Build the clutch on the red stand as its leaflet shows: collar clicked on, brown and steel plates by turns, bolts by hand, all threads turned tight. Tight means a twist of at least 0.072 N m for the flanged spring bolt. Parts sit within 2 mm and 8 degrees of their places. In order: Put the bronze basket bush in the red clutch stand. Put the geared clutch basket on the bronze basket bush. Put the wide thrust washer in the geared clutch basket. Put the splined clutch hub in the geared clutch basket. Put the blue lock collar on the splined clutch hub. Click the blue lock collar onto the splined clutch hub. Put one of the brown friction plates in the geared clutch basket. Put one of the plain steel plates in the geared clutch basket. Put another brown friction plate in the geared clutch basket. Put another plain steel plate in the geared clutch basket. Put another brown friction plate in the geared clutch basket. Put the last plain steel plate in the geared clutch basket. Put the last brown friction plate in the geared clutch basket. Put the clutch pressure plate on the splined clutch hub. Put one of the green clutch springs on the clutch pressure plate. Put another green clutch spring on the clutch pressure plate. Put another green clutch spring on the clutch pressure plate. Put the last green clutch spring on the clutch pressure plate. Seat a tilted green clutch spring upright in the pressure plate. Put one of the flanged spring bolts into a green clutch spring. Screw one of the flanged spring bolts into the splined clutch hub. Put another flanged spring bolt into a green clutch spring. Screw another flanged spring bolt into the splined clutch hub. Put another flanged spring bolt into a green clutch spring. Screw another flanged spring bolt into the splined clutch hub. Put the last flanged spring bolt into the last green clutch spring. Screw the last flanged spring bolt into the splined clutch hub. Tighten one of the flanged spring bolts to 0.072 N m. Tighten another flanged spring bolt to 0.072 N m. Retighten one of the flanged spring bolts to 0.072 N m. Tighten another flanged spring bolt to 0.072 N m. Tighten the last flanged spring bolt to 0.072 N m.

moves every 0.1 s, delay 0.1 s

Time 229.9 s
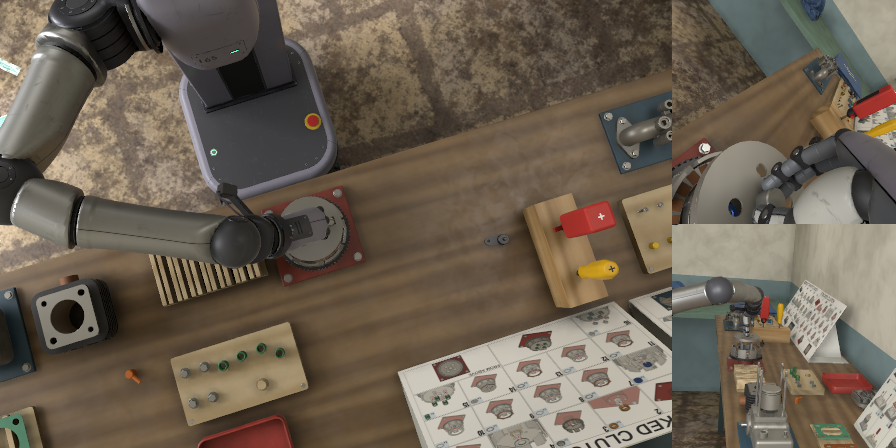C583 R488743277502600500595498531011t513526605i520548605m505552605r492536547e394687283

hold
hold
hold
R501499500
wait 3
R501503501500499501500
R501507501501499503500
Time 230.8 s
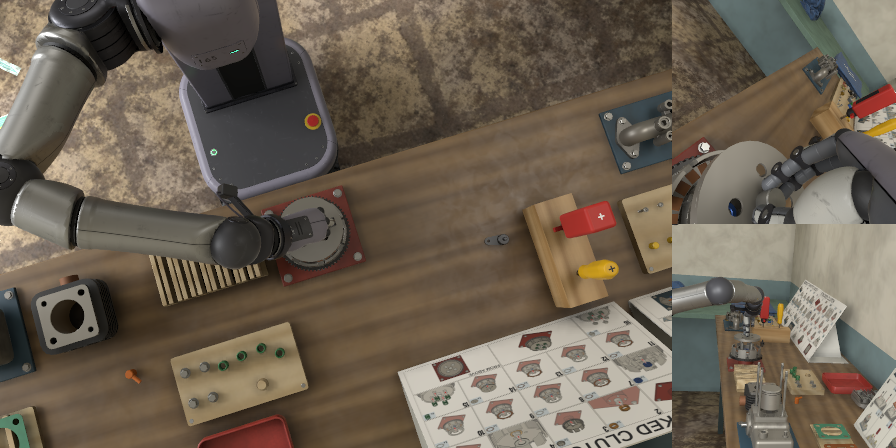C583 R488743277503600500595498531011t513526605i520548605m505552605r492536547e394688282

R501509501
R501508502
R500507502
R500507502
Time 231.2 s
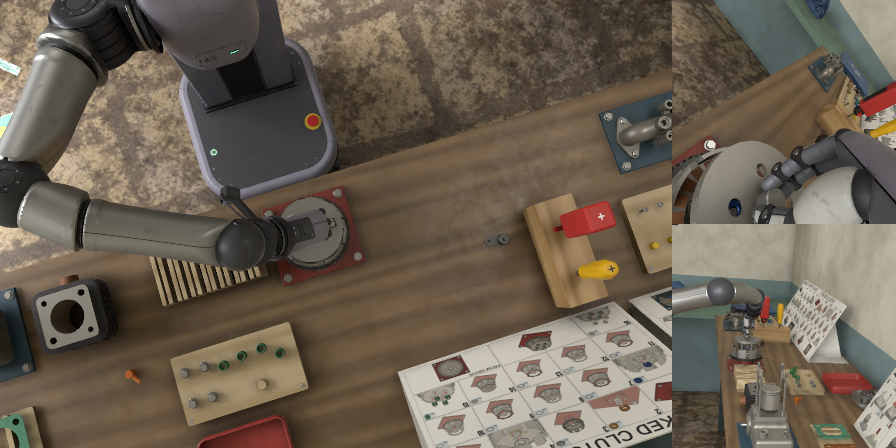C583 R488746277500600500595500532011t513526605i520548605m505552605r492536547e396688282

R500508501
R501510501
R501511501
R501512501
